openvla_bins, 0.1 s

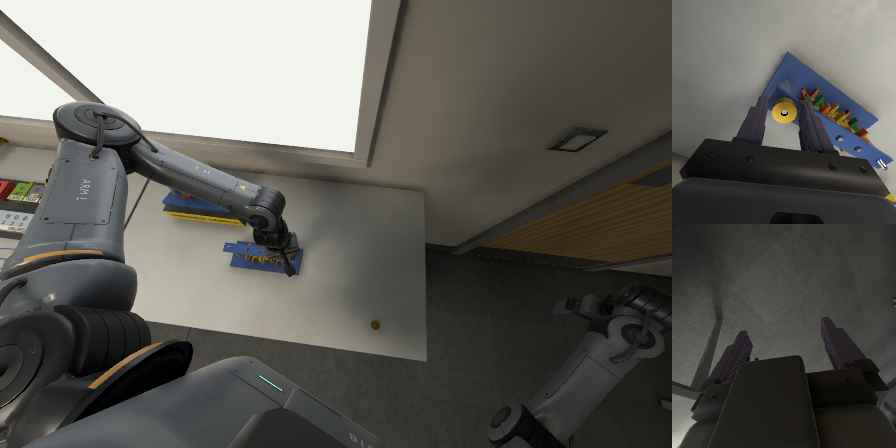R 675 264 613, 28 50 82, 78 38 -50, 94. L -158 97 741, 0 36 93, -96 25 -10, 42. Base. Head 28 69. Camera 849, 0 -36 -93

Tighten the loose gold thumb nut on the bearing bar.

128 128 128 128 128 128 255 128 128 128 128 120 109 117 128 128 128 128 128
